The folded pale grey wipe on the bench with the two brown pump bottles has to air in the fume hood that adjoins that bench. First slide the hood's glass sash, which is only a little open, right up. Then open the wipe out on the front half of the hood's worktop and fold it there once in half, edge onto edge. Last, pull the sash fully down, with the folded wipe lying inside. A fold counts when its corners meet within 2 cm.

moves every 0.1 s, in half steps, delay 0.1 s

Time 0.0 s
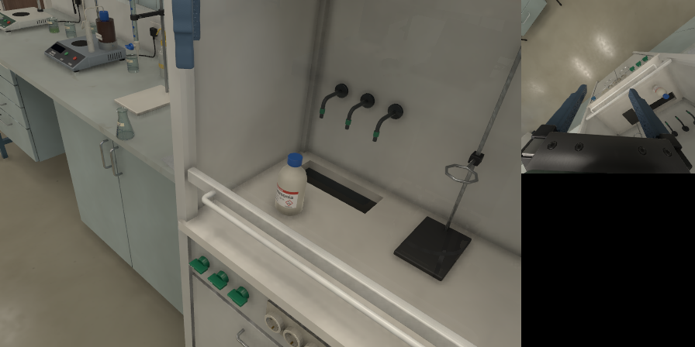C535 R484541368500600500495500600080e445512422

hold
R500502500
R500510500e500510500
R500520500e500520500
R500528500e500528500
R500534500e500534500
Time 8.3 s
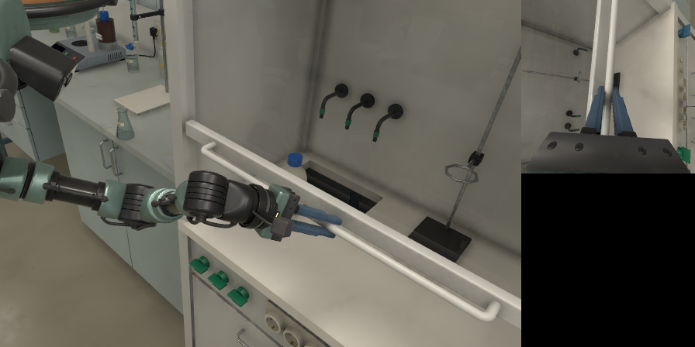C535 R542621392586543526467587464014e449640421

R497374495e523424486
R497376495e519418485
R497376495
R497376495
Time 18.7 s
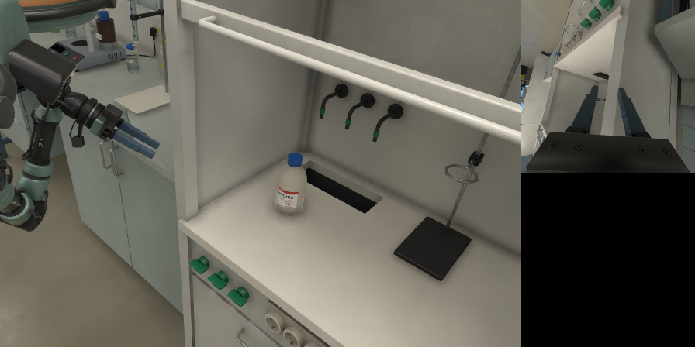C535 R447639469586551495502506600037e368674448

R486550600558516523500
R491548602554518528500
R495548603549520531500
R497546603544520536500e490460543
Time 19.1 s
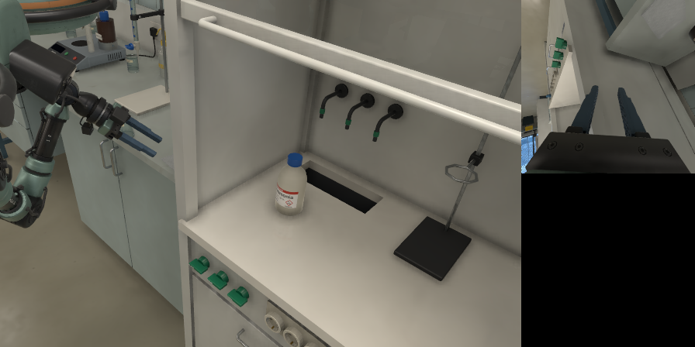C535 R442652494576564512518461590037e366672451

R497544603539520538500e492450550
R497542603534518541500e500444552
R500540602528516541500
R503536599524514540500
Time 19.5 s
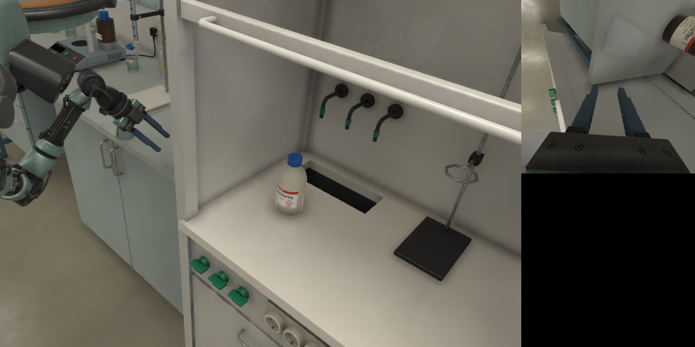C535 R441662516558578522545447572037e365662461

R504528587519510535500
R503520563513506527500
R503510538510502517500
R504502516
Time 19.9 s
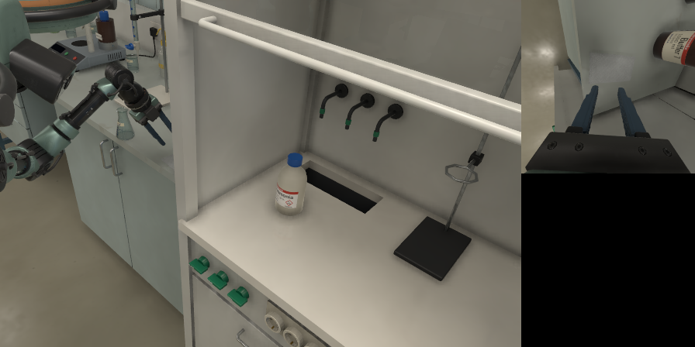C535 R441668533540587528562451561037e370650470

R503500503
hold
hold
R500508500497500503500
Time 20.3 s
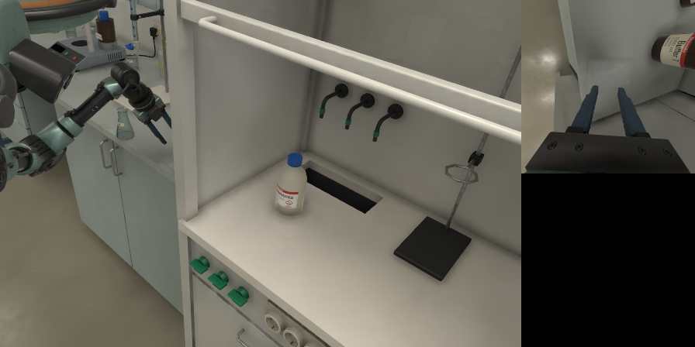C535 R442669537536588531565453559037e371649471

R501520498491500510500
R502538499485500516500
R502554499479500523500
R501562496475500528500
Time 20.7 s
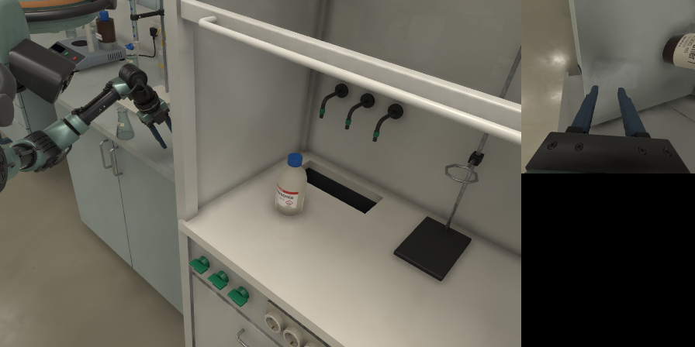C535 R442676537527593523569464563037e374647473

R501562496477500529500
R501562498481500524500
R499560498484500518500
R499548498491500510500
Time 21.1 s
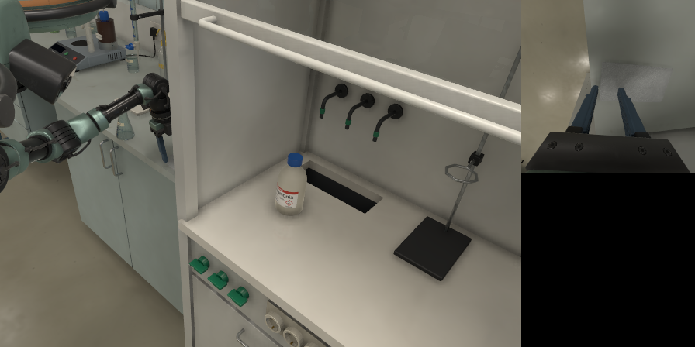C535 R442689536509599506574489567037e386640476

R500532500
R500518500
hold
hold
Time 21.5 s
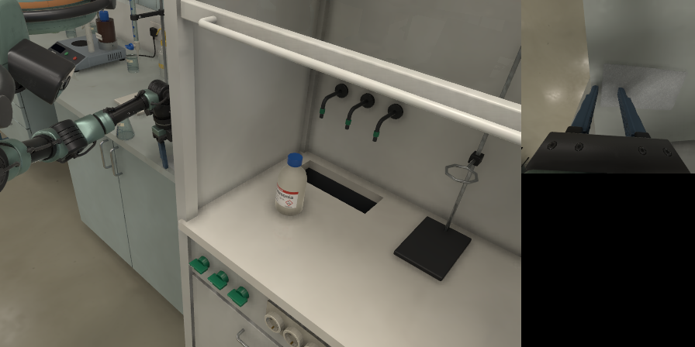C535 R442694536506600504574493567037e391639476

R500514500500500500463
hold
R505512506
hold
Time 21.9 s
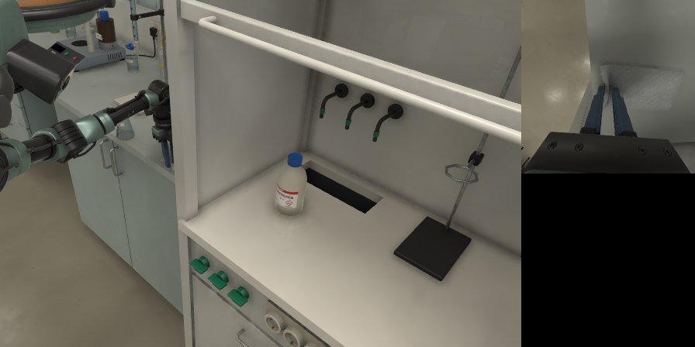C535 R442694536505600504574493567008e391639476

hold
hold
R501508498
R501500498501498498500
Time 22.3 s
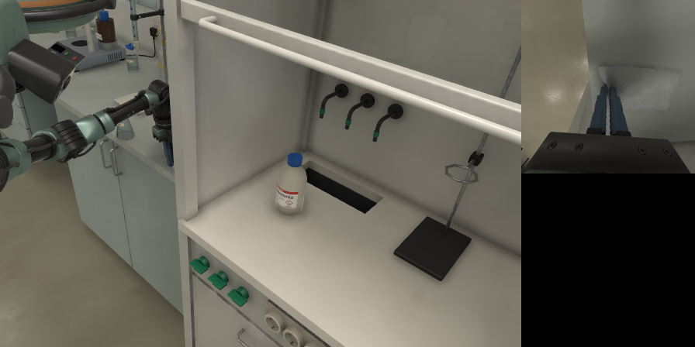C535 R442694536506600504574493567005e391639476

R502486501501498496500
R502468501504500495500
R502462501506500495500e480492505
R500470500503500497500
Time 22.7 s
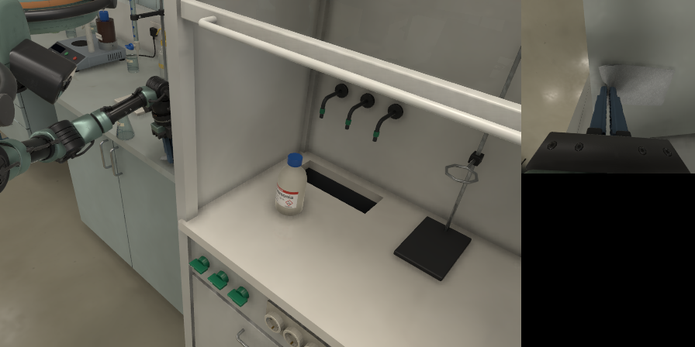C535 R442689536508599507573489567004e389640476

R499482502501500496500
R500494500501500498500
hold
hold
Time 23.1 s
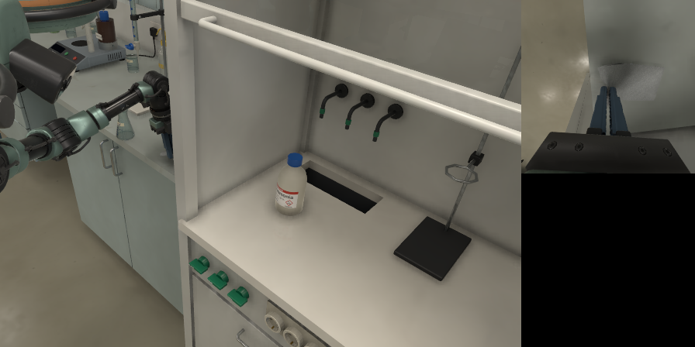C535 R442686536510599508573487567004e386639476

hold
R500484500502500499500
R500464500503500497500
R498434501509502492500
R496410499512502489500
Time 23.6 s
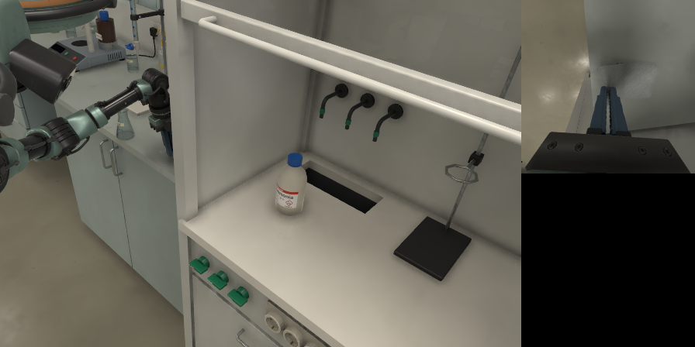C535 R442683536511599509573486567004e385638477

R493398496512502487500
R489396488512502487500e463480506
R482410470512504487500e441478504
R474430447507510490500e423476499
